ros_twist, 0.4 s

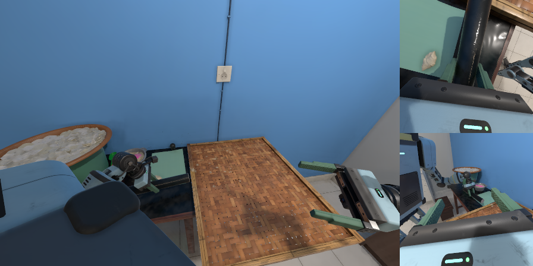R 464 -48 372, -32 95 -7, 93 32 20, 110. L 352 458 80, 33 -25 -91, -62 -78 -1, 44. Camera 154 52 652, 67 49 -55, 59 -81 0

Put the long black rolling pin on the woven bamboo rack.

right_twist: {linear: {x: 0.000, y: 0.001, z: 0.000}, angular: {x: 0.00, y: 0.00, z: 0.00}}
right_gripper: {position: 0.110}
left_twist: {linear: {x: 0.129, y: -0.116, z: 0.039}, angular: {x: 0.00, y: -0.01, z: 0.65}}
left_gripper: {position: 0.034}
